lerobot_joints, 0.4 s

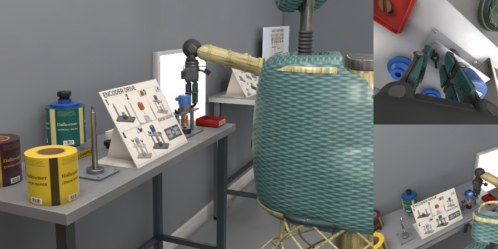R joints 143 90 53 105 95 105 -170, 560 -649 153, 0 1 -100, -11 99 1, 29. Torso joints 575. Camera 16 1580 519, 24 -95 -21, -97 -25 0
{"j1.pos": 143.2, "j2.pos": 89.7, "j3.pos": 53.0, "j4.pos": 105.4, "j5.pos": 95.1, "j6.pos": 105.3, "j7.pos": -170.0, "grip.pos": 26, "t1.pos": 574.8}

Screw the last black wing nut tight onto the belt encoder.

{"j1.pos": 142.9, "j2.pos": 89.9, "j3.pos": 52.7, "j4.pos": 106.1, "j5.pos": 94.4, "j6.pos": 104.6, "j7.pos": -169.6, "grip.pos": 0, "t1.pos": 574.8}
